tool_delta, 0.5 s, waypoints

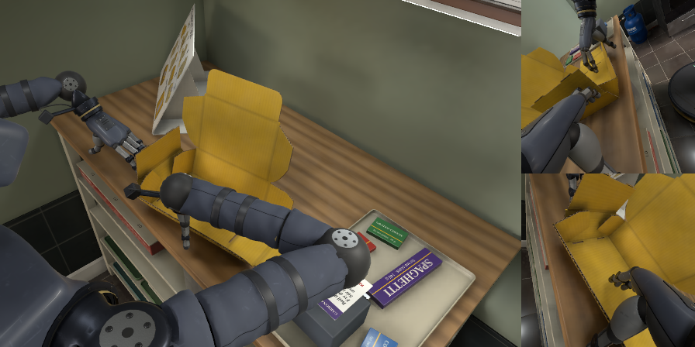R -139 726 642, 0 100 -4, 11 4 99, 96, tips 15 -12 123, 21 106 124, 4 107 125, -12 107 122, -28 104 102. L -358 699 824, 2 100 -1, -89 3 46, 96, tips 16 37 106, 21 -129 107, 4 -130 109, -12 -131 104, -31 -125 83. Base. Camera 1653, 2 66 75, 100 -3 0

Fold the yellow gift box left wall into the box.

R500506529501500501500t500500500i500500500m500500500r499500499l500501500 L499502499t500500500i500500500m500500500r500501500l500500500
